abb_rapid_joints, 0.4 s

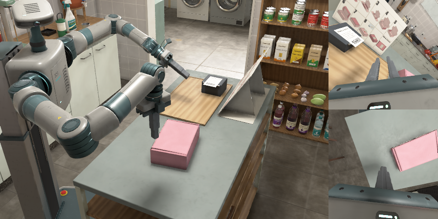R joints 97 50 -79 106 -81 104 -77, 572 -290 218, 0 0 -100, 71 70 1, 0. L joints 95 70 -102 120 -133 32 99, 692 300 184, 78 -39 -50, 7 -74 67, 26. Torso joints 714. Base. Camera 682 -1358 992, -6 85 -52, 100 6 -1
T_ROB_R: MoveAbsJ [96.8,50.4,-79.0,106.4,-81.2,103.8,-77.2], vmax, fine, tool0;
T_ROB_R: g_MoveTo 0.0;
T_ROB_L: MoveAbsJ [94.8,70.1,-101.6,119.6,-132.9,31.5,99.2], vmax, fine, tool0;
T_ROB_L: g_MoveTo 26.1;
Set_torso [714.0];
Set_base [0.0,0.0,0.0];

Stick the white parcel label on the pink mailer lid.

T_ROB_R: MoveAbsJ [96.9,50.1,-79.3,106.3,-81.2,104.0,-77.3], vmax, fine, tool0;
T_ROB_L: MoveAbsJ [72.2,77.2,-85.1,111.6,-150.0,11.7,130.2], vmax, fine, tool0;
